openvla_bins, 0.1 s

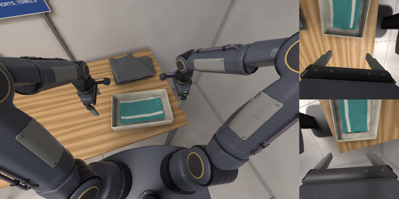R 141 -23 678, 0 53 85, -14 -84 52, 110. L -258 18 651, 0 53 85, 14 84 -52, 110. Base. Head -8 58. Camera 778, 0 -53 -85

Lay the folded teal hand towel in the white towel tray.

done
